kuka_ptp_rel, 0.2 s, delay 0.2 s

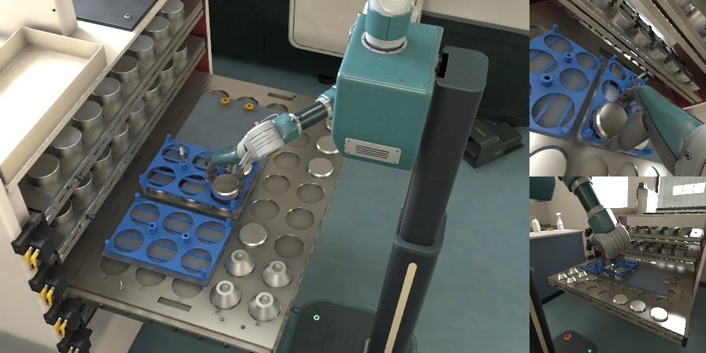R joints 3 34 -49 110 -11 -71 71, 405 -106 105, 1 0 -100, 98 -20 1, 68, tips 15 5 125, 24 89 126, 6 87 125, -10 42 56, -22 42 51. Torso joints 813. Base. Camera -23 999 1394, 19 -66 -73, -96 -29 1

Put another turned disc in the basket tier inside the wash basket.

PTP_REL {A1 0.40, A2 0.00, A3 -1.00, A4 -1.86, A5 -0.45, A6 1.44, A7 1.24}
GRIP(53.1)
